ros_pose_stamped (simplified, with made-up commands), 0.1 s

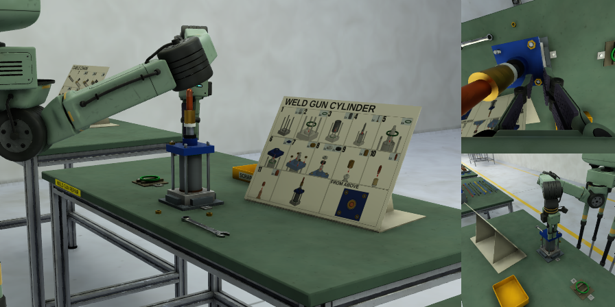R 694 100 176, -10 -11 -99, 18 97 -12, 19. Base. Camera -196 -1355 408, 56 81 -17, 82 -57 0
pose: {position: {x: 0.6938, y: 0.0996, z: 0.1763}, orientation: {x: -0.095, y: -0.993, z: 0.058, w: 0.045}}
gripper: {position: 0.0187}
base: {forward: 0.0000, left: 0.0000, turn_left: 0.000}

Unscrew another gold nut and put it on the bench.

pose: {position: {x: 0.6953, y: 0.1024, z: 0.1760}, orientation: {x: -0.358, y: -0.931, z: 0.067, w: 0.028}}
